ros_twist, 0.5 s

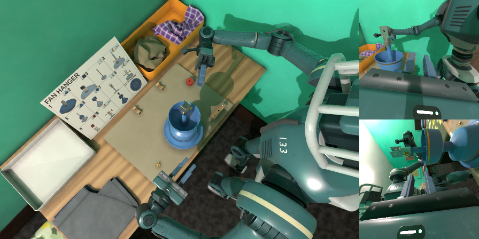R 440 -80 293, -46 88 -9, 17 -1 -99, 26. L 294 219 337, -9 -100 0, -99 9 -13, 22. Base. Camera 280 296 1059, 17 -25 -95, -82 -58 0

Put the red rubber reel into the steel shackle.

right_twist: {linear: {x: 0.000, y: 0.000, z: -0.057}, angular: {x: 0.00, y: 0.00, z: 0.00}}
right_gripper: {position: 0.026}
left_twist: {linear: {x: -0.001, y: -0.001, z: -0.056}, angular: {x: 0.00, y: 0.00, z: 0.00}}
left_gripper: {position: 0.022}
cmd_vel: {linear: {x: 0.000, y: 0.000}, angular: {z: 0.000}}
